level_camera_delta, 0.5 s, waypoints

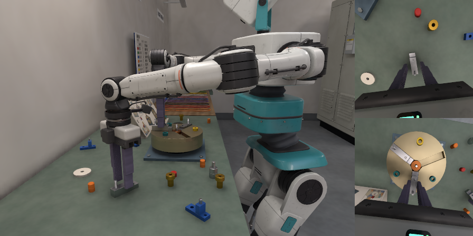R -68 259 940, 1 100 0, -9 0 -100, 22. L -158 336 620, 0 100 0, 70 0 -71, 44. Base. Camera 1192, 0 24 97, 100 1 0

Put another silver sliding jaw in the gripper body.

R500510500500500500478 L500508500500500500500 B500500500
